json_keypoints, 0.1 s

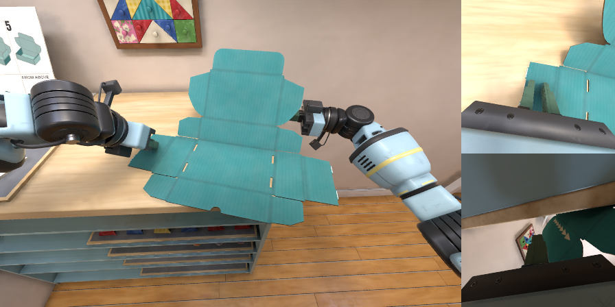R 673 -161 890, 26 96 0, -96 26 0, 0. L 583 187 868, 56 -16 -81, -27 -96 0, 16. Base. Head -3 46. Camera 231 -5 1185, 70 -4 -72, -5 -100 0
{"right": {"points": [641.3, -276.3, 889.8, 682.7, -163.2, 889.7, 663.4, -157.9, 889.7]}, "left": {"points": [515.5, 205.9, 965.7, 577.8, 169.5, 868.2, 587.5, 203.8, 868.1]}, "base": [0.0, 0.0, 0.000], "head": [-0.051, 0.800]}

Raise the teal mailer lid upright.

{"right": {"points": [636.5, -273.0, 902.9, 677.9, -160.0, 902.7, 658.6, -154.7, 902.7]}, "left": {"points": [517.0, 206.8, 958.8, 578.2, 171.2, 860.3, 587.8, 205.6, 860.3]}, "base": [0.0, 0.2, 0.000]}
